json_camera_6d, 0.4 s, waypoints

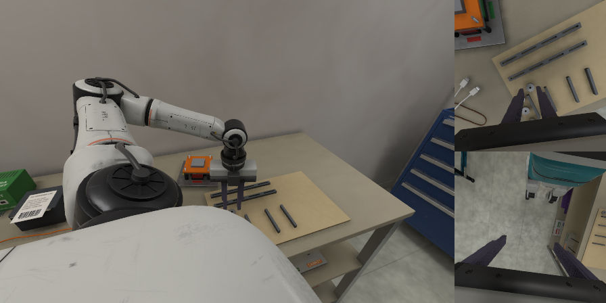R 319 203 32, 0 84 55, -34 -51 79, 128. L 16 173 623, -1 84 54, 100 0 2, 33. Base. Head 70 33. Camera 1393, 0 -84 -54
{"right": {"position": [0.319, 0.203, 0.032], "rotation": [-0.939, 0.187, -0.287, -0.343, -0.512, 0.788], "gripper": 0.128}, "left": {"position": [0.016, 0.173, 0.623], "rotation": [-0.015, -0.541, 0.841, 1.000, -0.003, 0.016], "gripper": 0.033}, "base": [0.000, 0.000, 0.000], "head": [1.220, 0.574]}

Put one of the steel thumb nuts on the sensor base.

{"right": {"position": [0.319, 0.203, 0.032], "rotation": [-0.940, 0.187, -0.287, -0.343, -0.512, 0.788], "gripper": 0.128}, "left": {"position": [0.017, 0.194, 0.640], "rotation": [-0.055, -0.542, 0.839, 0.998, -0.026, 0.049], "gripper": 0.033}, "base": [0.000, 0.000, 0.000], "head": [1.219, 0.575]}
